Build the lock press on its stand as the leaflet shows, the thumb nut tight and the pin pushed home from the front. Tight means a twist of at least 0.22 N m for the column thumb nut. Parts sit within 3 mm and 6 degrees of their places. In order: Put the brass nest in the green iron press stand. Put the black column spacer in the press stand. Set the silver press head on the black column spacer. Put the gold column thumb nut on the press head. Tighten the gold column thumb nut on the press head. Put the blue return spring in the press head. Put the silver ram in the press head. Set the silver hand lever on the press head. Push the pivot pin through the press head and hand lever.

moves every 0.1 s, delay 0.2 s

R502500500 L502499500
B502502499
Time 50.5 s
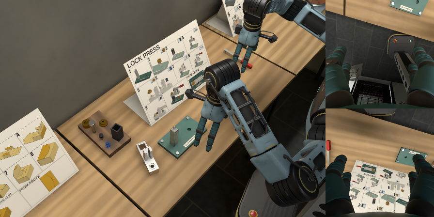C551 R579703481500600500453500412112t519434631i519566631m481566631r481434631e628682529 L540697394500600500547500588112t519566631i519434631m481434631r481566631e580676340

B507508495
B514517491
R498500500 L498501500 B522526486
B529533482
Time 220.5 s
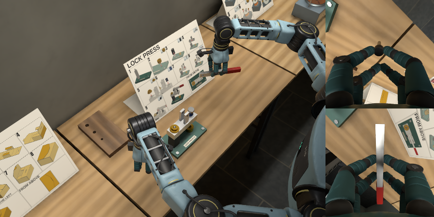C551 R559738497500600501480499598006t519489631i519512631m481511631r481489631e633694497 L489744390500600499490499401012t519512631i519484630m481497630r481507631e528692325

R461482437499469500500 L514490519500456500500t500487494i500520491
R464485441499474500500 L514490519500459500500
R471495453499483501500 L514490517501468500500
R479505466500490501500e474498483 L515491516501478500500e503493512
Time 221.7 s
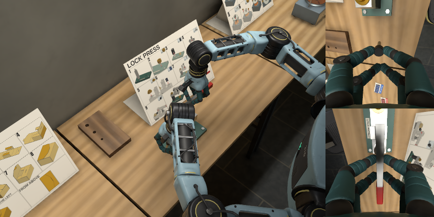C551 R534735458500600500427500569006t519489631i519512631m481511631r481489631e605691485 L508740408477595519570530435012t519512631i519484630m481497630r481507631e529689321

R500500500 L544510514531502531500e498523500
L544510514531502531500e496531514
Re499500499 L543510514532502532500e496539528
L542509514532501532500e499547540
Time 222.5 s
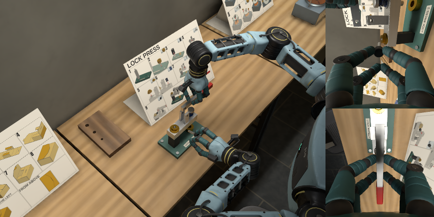C551 R534736458500600500427500569006t519489631i519512631m481511631r481489631e605691485 L535745419430524567517597483011t519511630i519485630m481497630r481507631e528709325

L492503523
L487501518
L489500511
hold
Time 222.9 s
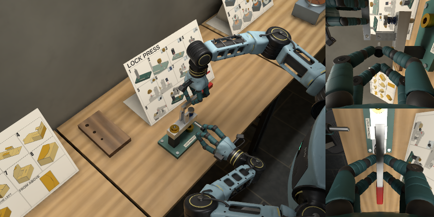C551 R534735458500600500427500569006t519489631i519512631m481511631r481489631e605691485 L540746427428501570501600500011t519511630i519485630m481497630r481507631e531717337

hold
hold
hold
hold
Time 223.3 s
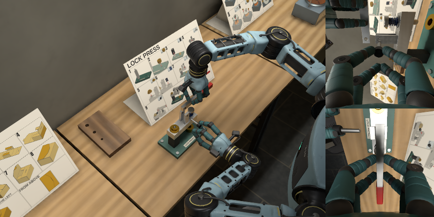C551 R534736458500600500427500569006t519489631i519512631m481511631r481489631e605691485 L537746430428500570501600501011t519511630i519485630m481497630r481507631e531717338

hold
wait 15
R502500499500499500500 L501500503500498501500
R503501499500498500500 L501500507501496502500
R503503500 L499500509501496502500
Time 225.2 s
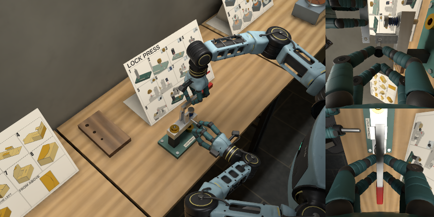C551 R534736458500600500427500569006t519489631i519512631m481511631r481489631e605691485 L537746430428500570501600500011t519511630i519485630m481497630r481507631e531717338

R502504500 L498499507
L498499504
hold
hold
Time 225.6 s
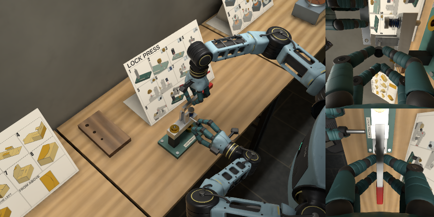C551 R535737459500600500426500567006t519489631i519512631m481511631r481489631e606691485 L536747432426498567499600501011t519511630i519485630m481497630r481507631e532718341

hold
hold
hold
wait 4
R501500499
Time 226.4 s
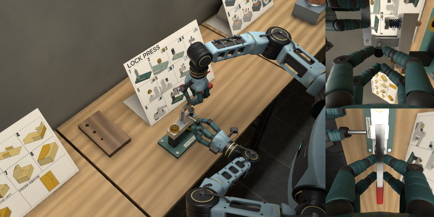C551 R535737458500600500426500567006t519489631i519512631m481511631r481489631e606692485 L536746433426498567499600501011t519511630i519485630m481497630r481507631e532718342

R501502499m500479489r500519491
R501504499 L500500498
R501505499
R501506499 L499500500
R501506499 L498499502
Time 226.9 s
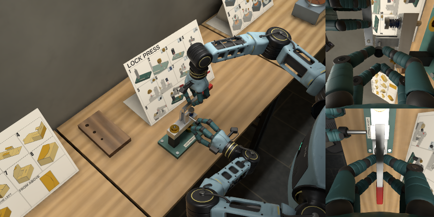C551 R535738458500600500426500567006t519489631i519512631m481511631r481489631e606692485 L536747433426498567499600501011t519511630i519485630m481497630r481507631e532718341

R501506499 L498499503
R501505499
R501505499
R501505499
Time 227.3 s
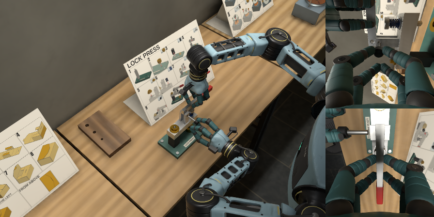C551 R535740458500600500426500567006t519489631i519512631m481511631r481489631e606693485 L535747434426498567499600501011t519511630i519485630m481497630r481507631e532718341

R501506498
R501506498
R501506499
R501505499
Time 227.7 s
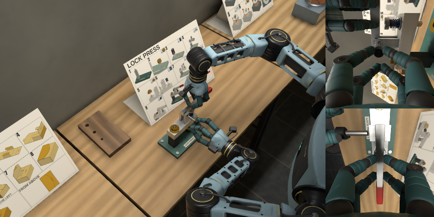C551 R535742458500600500426500567006t519489631i519512631m481511631r481489631e606694486 L535747434426498567499600501011t519511630i519485630m481497630r481507631e532718342

hold
R501501499
hold
hold
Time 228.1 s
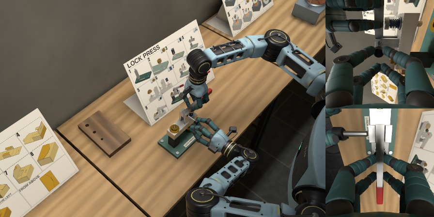C551 R535744458500600500426500567006t519489631i519512631m481511631r481489631e606695486 L535747434426498567499600501011t519511630i519485630m481497630r481507631e532718342

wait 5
R500500499 L501500498
L502500497
L501500498
L500500499
Le500497502
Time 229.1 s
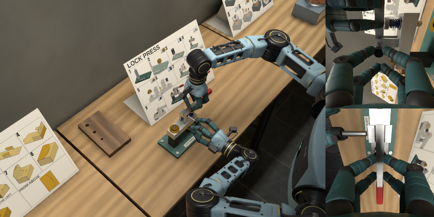C551 R535745458500600500426500567006t519489631i519512631m481511631r481489631e606695486 L535747434426498567499600501011t519511630i519485630m481497630r481507631e532718341

hold
hold
hold
hold
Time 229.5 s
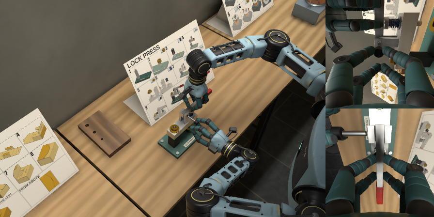C551 R535745458500600500426500567006t519489631i519512631m481511631r481489631e606695486 L535747433426498567499600501011t519511630i519485630m481497630r481507631e532718342

hold
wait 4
L500499500
L500499501
L499499502
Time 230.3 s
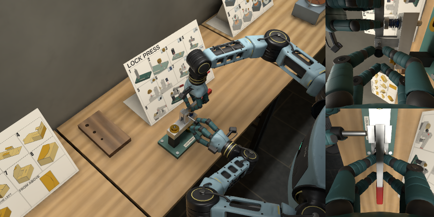C551 R535745458500600500426500567006t519489631i519512631m481511631r481489631e606695486 L535747433426498567499600501011t519511630i519485630m481497630r481507631e532718342

L498499502
L498499502
L498499501
L498499501
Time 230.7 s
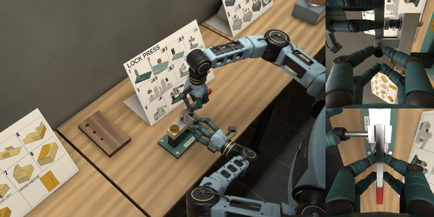C551 R535745458500600500426500567006t519489631i519512631m481511631r481489631e606695486 L534747434426498567499600501011t519511630i519485630m481497630r481507631e532718342

L498499502
L497499502
L498499502
L498499502
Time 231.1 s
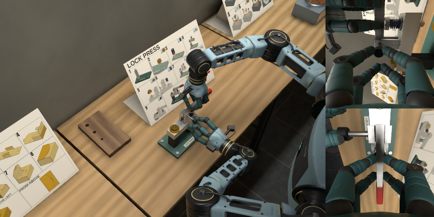C551 R535745458500600500426500567006t519489631i519512631m481511631r481489631e606695486 L533747435426498567499600501011t519511630i519485630m481497630r481507631e532718342

L498499502
L497499502
L497499502
L496499503
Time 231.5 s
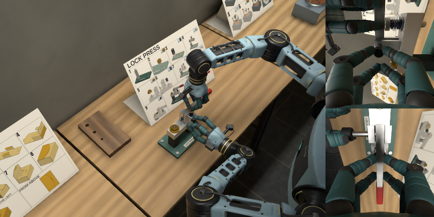C551 R535745458500600500426500567006t519489631i519512631m481511631r481489631e606695486 L532747436426498567499600501011t519511630i519485630m481497630r481507631e533718342

L496499503
L496499503
L496500503
L496500504
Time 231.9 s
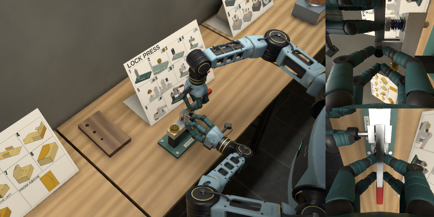C551 R535745458500600500426500567006t519489631i519512631m481511631r481489631e606695486 L531747438426498567499600501011t519511630i519485630m481497630r481507631e533717343

L496499504
L496499503
L496499503
L496499503
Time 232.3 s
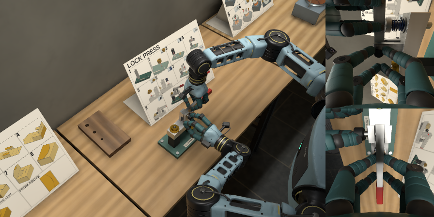C551 R535745458500600500426500567006t519489631i519512631m481511631r481489631e606695486 L529747439426498567499600501011t519511630i519485630m481497630r481507631e533718343

hold
L499499501
hold
hold
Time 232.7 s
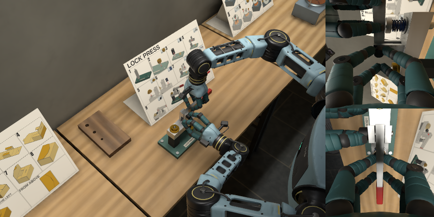C551 R535745458500600500426500567006t519489631i519512631m481511631r481489631e606695486 L528747440426498567499600501010t519511630i519485630m481497630r481507631e533717343

L500499499
hold
hold
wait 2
L501499499
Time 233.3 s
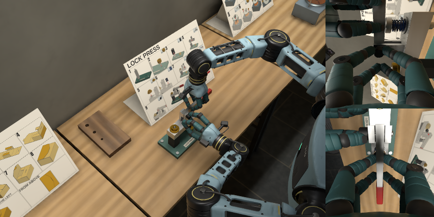C551 R535745458500600500426500567006t519489631i519512631m481511631r481489631e606695486 L528747440426499567499600501010t519511630i519485630m481497630r481507631e533717343

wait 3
Rt500507497i500487494m500487494r500512494 Lt500493497i500512496m500512494r500488494
Rt500501499i500498499m500498499r500502499 L500499500t500499499i500502499m500502499r500498499
Rt500498500i500502500m500502500r500498500 Lt500502500i500498500m500498500r500502500
R501500499t500496500i500504500m500504500r500497500 Lt500503500i500496500m500496500r500504500
Rt500492500i500508500m500508500r500492500 Lt500508500i500492500m500489500r500511500
Rt500487500i500512500m500512500r500487500 Lt500513500i500487500m500481500r500515500
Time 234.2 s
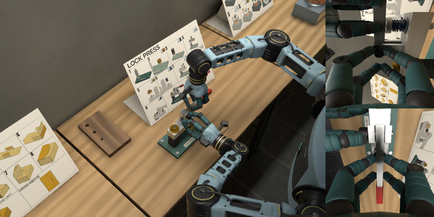C551 R535745458500600500426500567009t519488631i519513631m481513631r481487631e606695486 L528747440426498567499600501013t519513630i519484630m481495631r481509631e533718343

Rt500490500i500509500m500510500r500490500 Lt500510501i500492500
R501499499 Li500498500
Ri500502500 Lr500504500
hold
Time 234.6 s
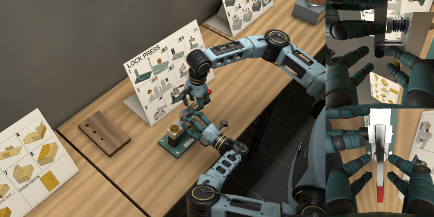C551 R535745458500600500426500567030t519476631i519523631m481523631r481477631e606695486 L528747440426498567499600501034t519524630i519474631m481481631r481521631e533718343

Lm500499500
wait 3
L502499498
L506499494
L512499489
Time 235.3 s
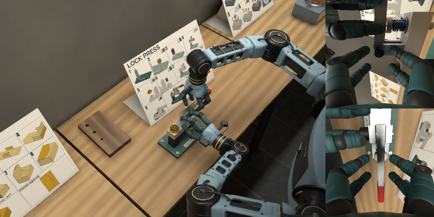C551 R535745458500600500426500567034t519475631i519524631m481525631r481475631e606695486 L528747440426499567499600501034t519525631i519475631m481475631r481525631e533718343

L519500483
L522500480e500503496
L520500481e500502497
L515500485
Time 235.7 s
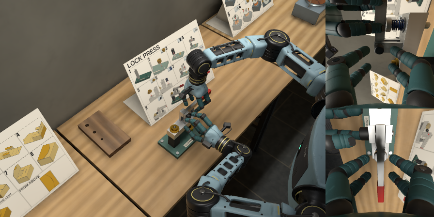C551 R535745458500600500426500567034t519475631i519524631m481525631r481475631e606695486 L531746438426499567499600501034t519525631i519475631m481475631r481525631e533718342

L509500491
hold
hold
hold
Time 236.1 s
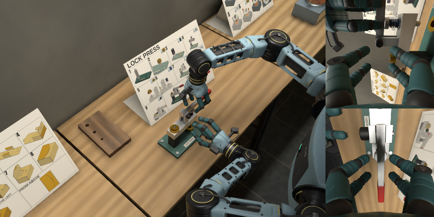C551 R535745458500600500426500567034t519475631i519524631m481525631r481475631e606695486 L536747433426499567499600501034t519525631i519475631m481475631r481525631e532719341

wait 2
R501490499
R501480499
R500465499
R500456499
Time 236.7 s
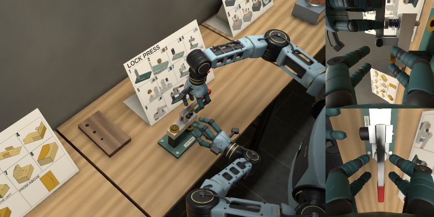C551 R535744458500600500426500567034t519475631i519524631m481525631r481475631e606695486 L537747432426498567499600501034t519525631i519475631m481475631r481525631e533719341

R501457499
R501464498 L500499499
R501479498
hold
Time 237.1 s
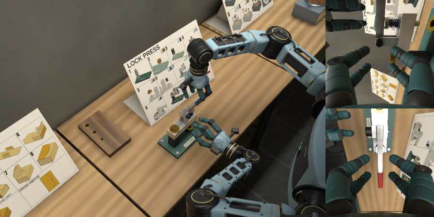C551 R535733459500600500426500567034t519475631i519525631m481525631r481475631e605690485 L537747432426498567499600501034t519525631i519475631m481475631r481525631e533719341

R501497499
hold
hold
hold
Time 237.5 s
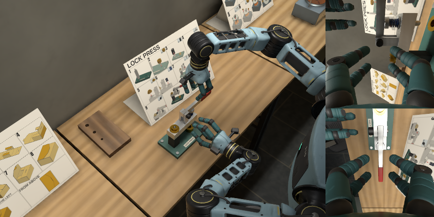C551 R535726458500600500426500567034t519475631i519525631m481525631r481475631e605688484 L536747432426498567499600501034t519525631i519475631m481475631r481525631e533719341

hold
hold
hold
hold
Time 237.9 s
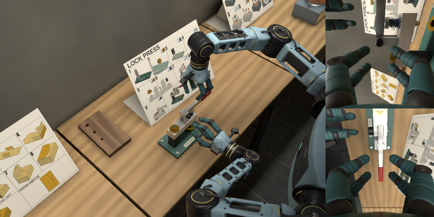C551 R535726458500600500426500567034t519475631i519525631m481525631r481475631e605688484 L537747432426498567499600501034t519525631i519475631m481475631r481525631e533719341

hold
hold
hold
hold
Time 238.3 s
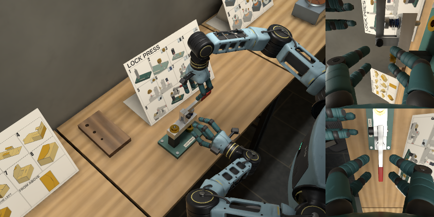C551 R535726458500600500426500567034t519475631i519525631m481525631r481475631e605688484 L537747432426498567499600501034t519525631i519475631m481475631r481525631e533719341

done
